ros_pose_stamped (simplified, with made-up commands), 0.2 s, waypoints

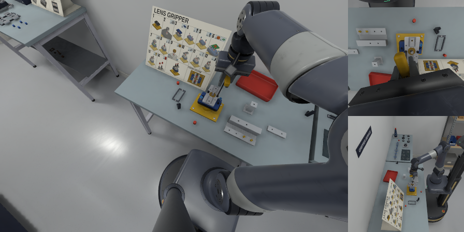R 384 184 211, 0 0 -100, -29 96 0, 17. Base. Head 30 64. Camera -6 185 611, 38 22 -90, 50 -87 0
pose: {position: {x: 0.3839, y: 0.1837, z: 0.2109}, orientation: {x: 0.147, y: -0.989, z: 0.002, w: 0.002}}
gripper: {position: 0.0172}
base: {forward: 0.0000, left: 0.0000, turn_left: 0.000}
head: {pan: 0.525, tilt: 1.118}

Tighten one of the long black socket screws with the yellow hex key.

pose: {position: {x: 0.3844, y: 0.1822, z: 0.2085}, orientation: {x: 0.095, y: -0.995, z: -0.002, w: 0.004}}
gripper: {position: 0.0000}
base: {forward: -0.0001, left: 0.0002, turn_left: 0.000}
head: {pan: 0.523, tilt: 1.117}
